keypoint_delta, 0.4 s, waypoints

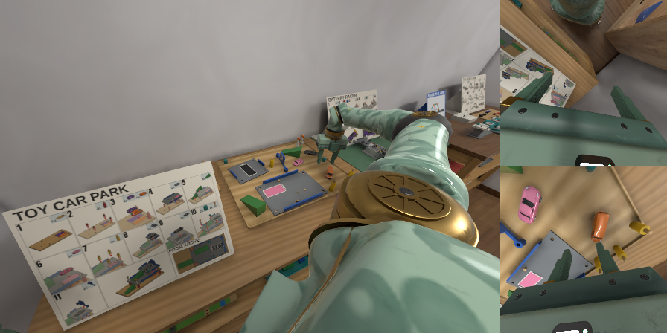R 338 446 600, 2 100 -4, 100 -2 -10, 47. L -320 280 -24, 1 100 0, -58 1 -81, 110. Base. Head -54 39. Camera 543, 0 62 78, 100 0 0

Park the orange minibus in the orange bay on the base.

R544499503505499530493500485 L501500500496499500498500499 B500500499
